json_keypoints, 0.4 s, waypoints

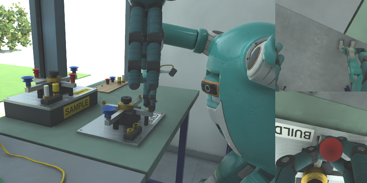R 368 79 899, -1 9 -100, 8 99 9, 0, tips 0 0 139, 12 14 146, -12 -5 139. L 391 465 1089, 0 0 -100, 0 -100 0, 126, tips 0 75 145, 12 -74 147, -12 -74 147. Base. Camera 390 827 1150, 3 -96 -26, -100 -4 3
{"right": {"points": [369.4, 67.6, 1018.9, 367.7, 68.7, 898.5, 369.2, 88.5, 900.4], "thumb": [0.0, 0.1, 139.1], "index": [11.5, 13.8, 146.4], "middle": [-11.5, -4.8, 138.5]}, "left": {"points": [391.1, 464.6, 1209.4, 391.4, 391.7, 1089.4, 391.2, 537.8, 1089.5], "thumb": [0.0, 75.1, 145.4], "index": [11.5, -74.1, 146.5], "middle": [-11.5, -74.1, 146.5]}, "base": [0.0, 0.0, 0.000]}

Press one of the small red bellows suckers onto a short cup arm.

{"right": {"points": [369.5, 68.4, 1024.2, 367.2, 68.7, 903.8, 368.7, 89.1, 905.6], "thumb": [0.0, 9.6, 134.6], "index": [11.5, -6.3, 138.3], "middle": [-11.5, -4.8, 139.3]}, "left": {"points": [392.1, 465.4, 1208.2, 392.1, 392.3, 1088.2, 392.0, 538.4, 1088.1]}, "base": [-0.1, 0.0, 0.000]}
